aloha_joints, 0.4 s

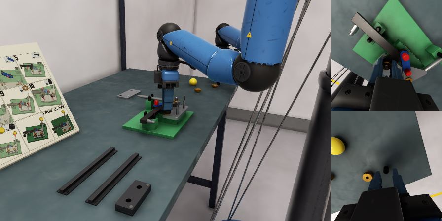R joints 51 8 89 0 -98 -36, 337 -534 52, 0 0 -100, -26 -97 0, 30. L joints -30 -4 108 0 -104 64, 366 53 75, 0 0 -100, 57 -82 0, 21. Torso joints 819. Base. Camera 36 795 379, 38 -85 -37, -91 -42 3
[-0.518, -0.072, 1.883, -0.003, -1.809, 1.121, 0.23, 0.892, 0.148, 1.557, 0.001, -1.706, -0.631, 0.31, 0.819, 0.000, 0.000, 0.000]

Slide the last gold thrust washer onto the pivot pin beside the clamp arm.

[-0.518, -0.071, 1.873, -0.001, -1.805, 1.122, 0.20, 0.892, 0.147, 1.558, 0.002, -1.706, -0.631, 0.31, 0.819, 0.000, 0.000, 0.000]
